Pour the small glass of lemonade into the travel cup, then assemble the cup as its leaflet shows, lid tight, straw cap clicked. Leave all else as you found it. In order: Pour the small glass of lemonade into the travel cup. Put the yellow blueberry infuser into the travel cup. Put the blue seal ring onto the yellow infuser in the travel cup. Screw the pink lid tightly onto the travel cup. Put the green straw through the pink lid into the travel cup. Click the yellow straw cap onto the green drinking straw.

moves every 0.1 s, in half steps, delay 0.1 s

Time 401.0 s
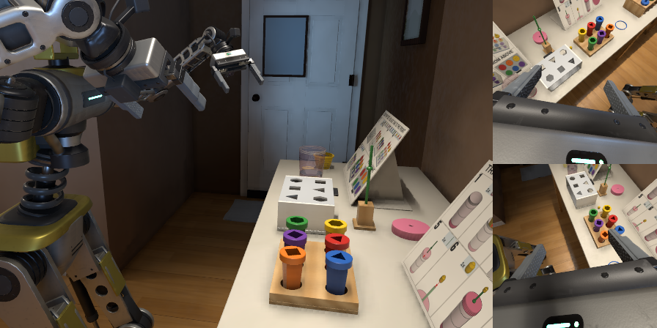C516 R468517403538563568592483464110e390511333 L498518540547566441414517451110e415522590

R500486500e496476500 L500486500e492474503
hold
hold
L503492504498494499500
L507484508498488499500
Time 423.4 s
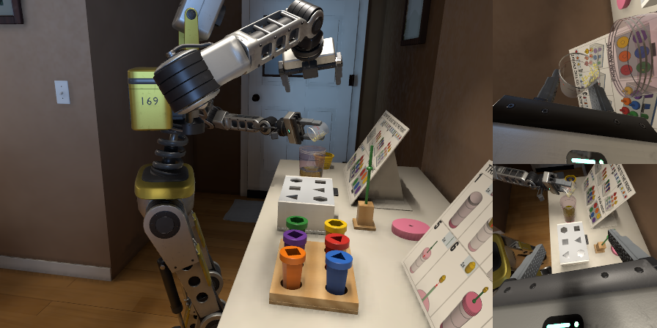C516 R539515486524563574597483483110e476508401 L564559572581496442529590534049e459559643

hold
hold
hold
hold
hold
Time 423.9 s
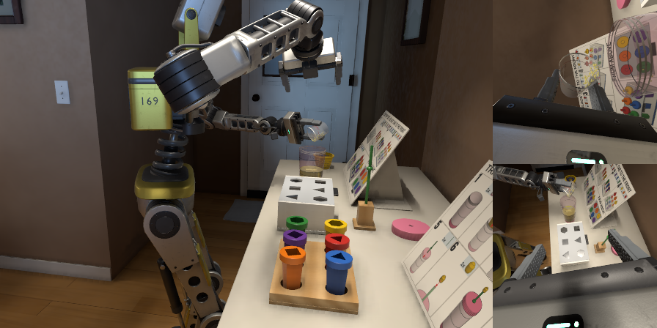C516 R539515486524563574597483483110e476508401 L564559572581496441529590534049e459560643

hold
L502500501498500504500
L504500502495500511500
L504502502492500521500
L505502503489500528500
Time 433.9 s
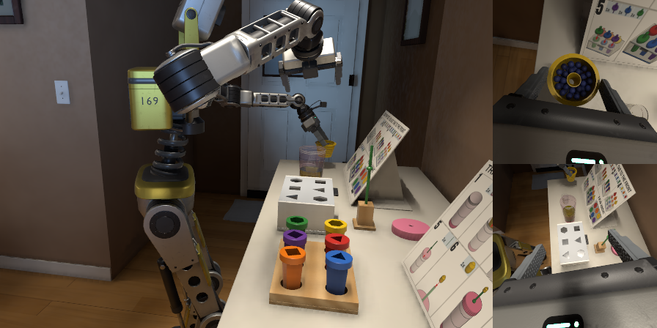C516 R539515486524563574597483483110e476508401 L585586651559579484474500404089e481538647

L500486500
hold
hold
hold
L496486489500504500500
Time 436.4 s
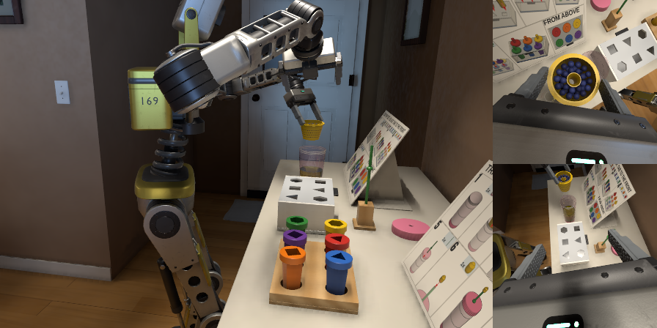C516 R539515486524563574597483483110e476508401 L558556589540579454424500435089e478532651

L497500474
L496498454
L495500440
L495508436
L495518440
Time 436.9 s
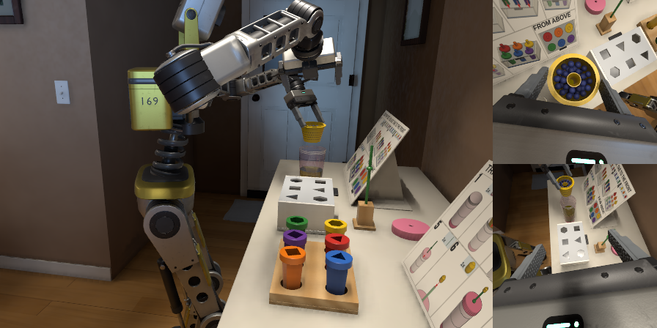C516 R539515486524563574597483483110e476508401 L558556578540579454424500435089e483532649

L496532458498500499500
L496546476
L496552489
L500552496
L500542500
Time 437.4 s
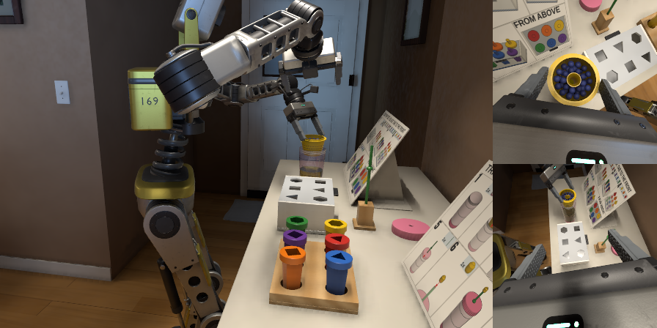C516 R539515486524563574597483483110e476508401 L557568569540579454424500435089e485539645

L500530500
L500518500
L500510500
L500504500
hold
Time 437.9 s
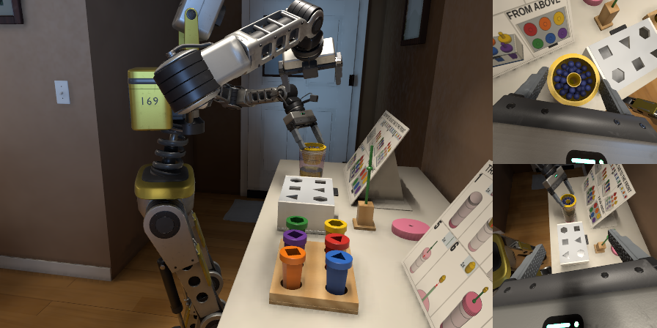C516 R539515486524563574597483483110e476508401 L557573569540579454424500435089e484541645

hold
R510506494500506500500 L500502500499500502521
R520514485499514502500
R533526474498522504500 L497496501
R546534464496530503500 L496484505500500500500
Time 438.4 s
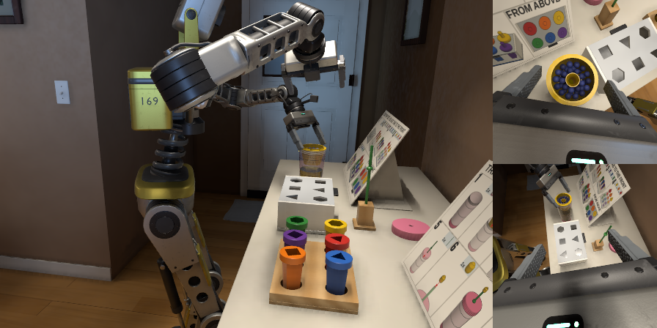C516 R544518483530563571595484474110e474507401 L557573569540579453424500435110e484541645

R552538456496536503500 L493468510
R551540454496538503500 L489456513
R547540449498538504500 L489448519500498500500
R540538444497538505500 L488448530500494500500
R536538440496538505500 L487460545500486500500
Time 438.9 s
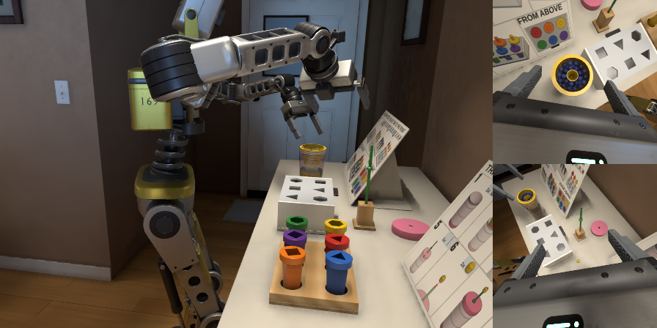C516 R556528471548566558583486447110e470504401 L554563573541579454425500434110e483537647

R531538440498538504500 L489474559500476500500
R524538436498538504500 L490482571499470497500
R519538434497536505500 L492488576499466497500
R511538430497536505500e480484506 L491490580498464499500
R508538428500538504500 L491490580500464500500
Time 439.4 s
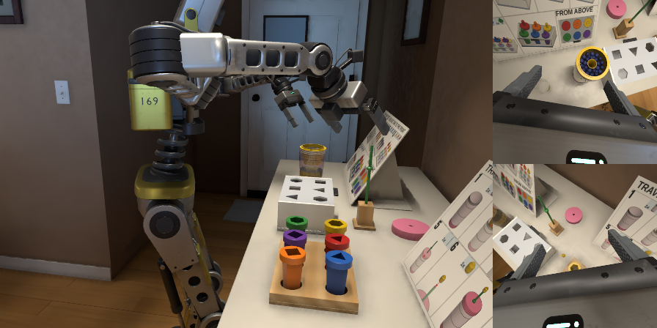C516 R563538454561570537561488422110e465498402 L551556591552578466445500417110e470530654

R501536429500538504500 L492490581501466498500
R495536431500538504500 L491490582499466497500
R490536433500538504500 L490490582499464497500
R486538431500536504500 L488490581500464500500
R482538431500536504500 L490492577500466500500
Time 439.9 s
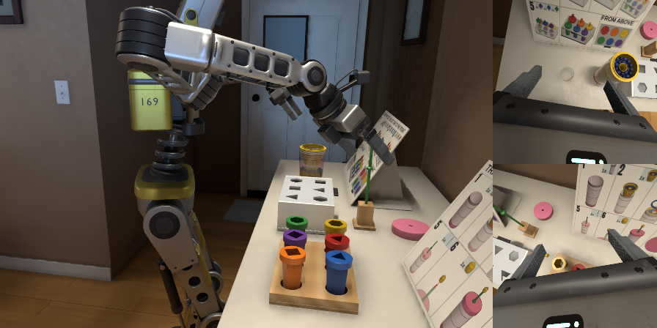C516 R563548435567573514530490405110e460492405 L548554613562577485475501403110e454523658

R479538432502538505500 L491490573499470497500
R473538436502538505500 L493492556501476498500
R470538437502538505500 L494496535500484500500
R468538438502538505500 L497500516
R465538439503538504500 L500500504500498500500
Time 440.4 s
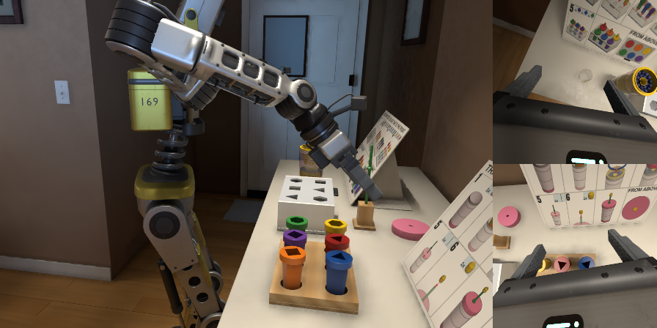C516 R557559417565576492496493400110e456489406 L546552628564576498497500400110e445517659

R463540442503538504500
R462540446503538504500
R458542449505538504500
R455542450505538504500
R453542451503536504500
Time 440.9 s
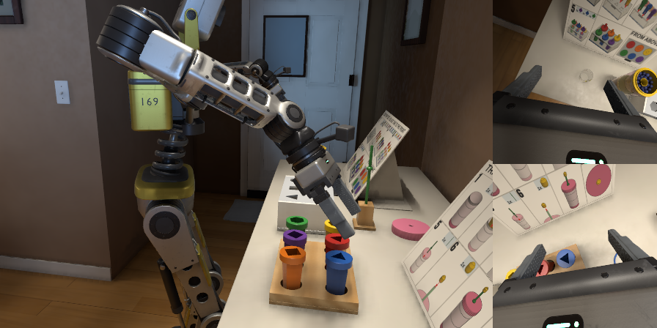C516 R545571400554579471458495409110e453492406 L546552628564576498497500400110e445517659

R454542453504536502500
R451542454504538502500
R451544459505538503500
R449544462505536503500
R448544466504536502500
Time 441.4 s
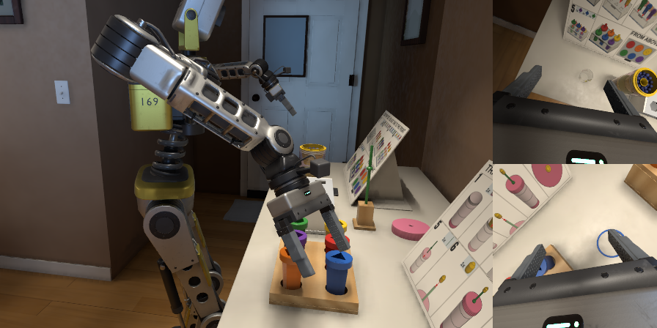C516 R532583388540581458430498429110e451496405 L546552628564576498497500400110e445517659

R447546468504538502500
R447546468506538501500
R449546467506536501500
R452542470504532502500
R461532479502524501500
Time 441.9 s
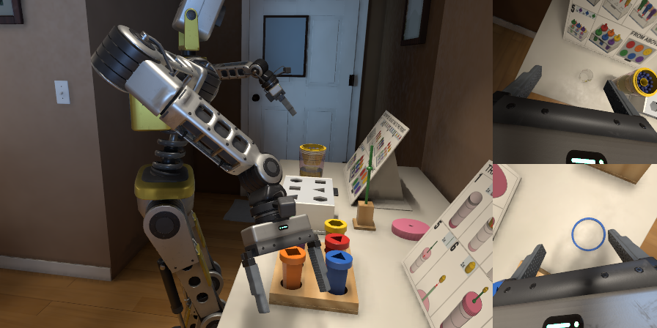C516 R519594380525583451411500454110e451500404 L546552628564576498497500400110e445517659

R476520486502516501500
R488508492502508501500
R496502498
hold
hold
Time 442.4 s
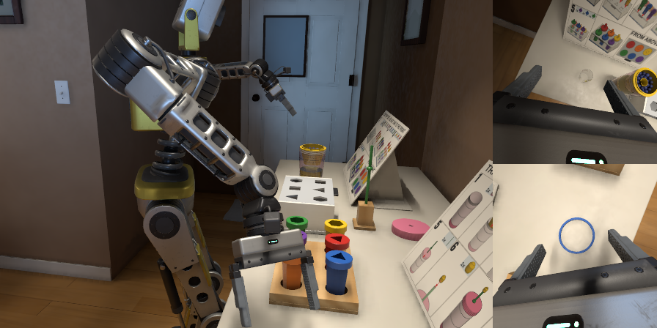C516 R515598377520584450407500463110e452501404 L546552628564576498497500400110e445517659

hold
R501508498
R503520493
R506534487
R506544483 L500500500
